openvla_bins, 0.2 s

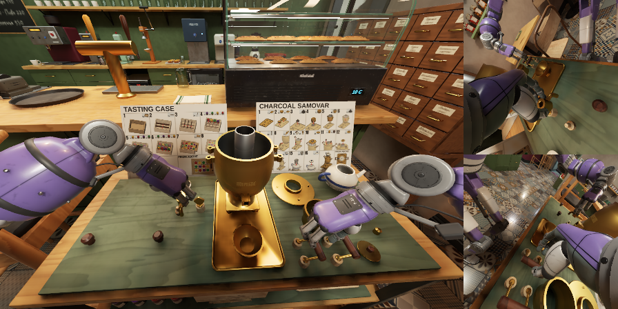R 218 203 371, 0 80 60, -100 3 -4, 35, tips 15 22 124, 24 72 125, 6 72 125, -10 40 66. L -142 119 427, 10 60 79, -93 -22 29, 18, tips 15 -31 124, 24 -64 125, 5 -64 125, -10 -43 56. Base. Head -8 37. Camera 478, 0 -80 -60

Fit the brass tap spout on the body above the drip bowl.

128 128 128 128 128 128 94 128 128 128 128 128 128 128 128 128 128 128 128 158 136 109 128 129 129 9 128 128 128 128 128 128 128 128 128 128 128 128 128 128 128 128 128
